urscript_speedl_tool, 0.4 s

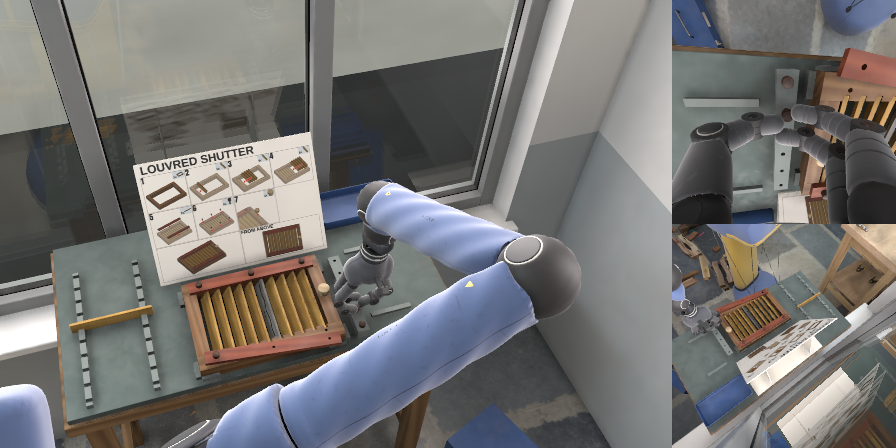R 91 1325 953, -14 99 -3, -94 -14 -30, 0, tips 0 -11 160, 15 17 162, -15 0 157. Base. Camera 1386, 2 74 67, 100 -3 0

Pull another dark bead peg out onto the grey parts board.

speedl(in_tool([-0.001, -0.003, 0.021, 0.00, 0.00, 0.00]), a=5)
rq_move(255)
set_thumb([0.000, 0.000, 0.000])
set_index([0.000, 0.000, 0.000])
set_middle([0.000, 0.000, 0.000])
set_base([0.000, 0.000, 0.000])
